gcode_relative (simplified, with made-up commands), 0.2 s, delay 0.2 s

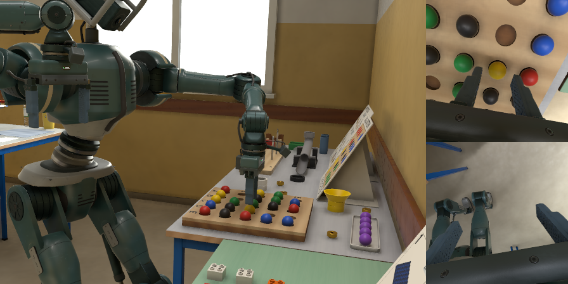R 289 -300 301, 0 0 -100, 0 -100 0, 110. L 480 172 70, 0 1 -100, 34 -94 -1, 43. Base. Camera 1101 -888 431, -57 80 -17, 81 59 4

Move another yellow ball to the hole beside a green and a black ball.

T2 G91 G1 X-0.5 Y-0.3 Z-5.0
